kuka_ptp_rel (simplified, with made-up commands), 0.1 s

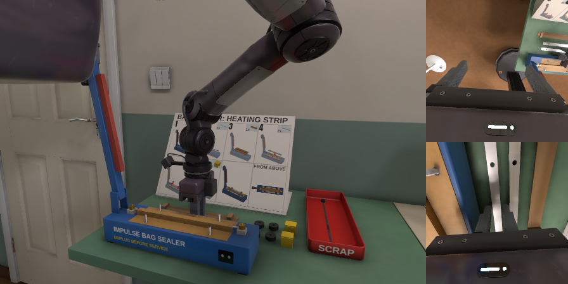R joints 73 24 -111 84 -61 -13 61, 444 -102 22, 0 0 -100, 100 -2 0, 21. L joints 140 44 -132 97 -82 33 133, 494 289 401, 0 0 -100, 0 -100 0, 110. Torso joints 832. Base. Camera -130 -349 341, 92 33 -18, 34 -94 0

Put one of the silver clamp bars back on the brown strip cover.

R: PTP_REL {A1 -0.19, A2 -0.06, A3 -0.08, A4 -0.15, A5 0.19, A6 -0.10, A7 -0.09}
